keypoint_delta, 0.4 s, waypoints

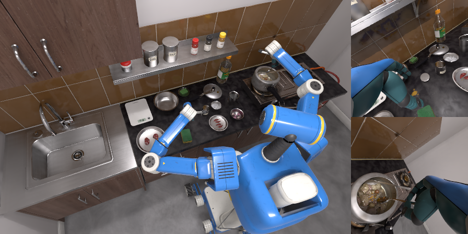R 728 956 1049, 19 97 -16, 81 -6 58, 0, tips 18 35 107, 19 53 109, 6 44 67. L 130 1069 724, 25 97 7, 27 0 -96, 73, tips 15 -3 124, 21 -90 126, 4 -91 125. Base. Camera 2105, 3 84 55, 100 -3 0

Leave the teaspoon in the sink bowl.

R425487448473503506477506516t500503498i500497497m500500500 L500500500498500504501500495t500500500i500500500m500500500 B500500500
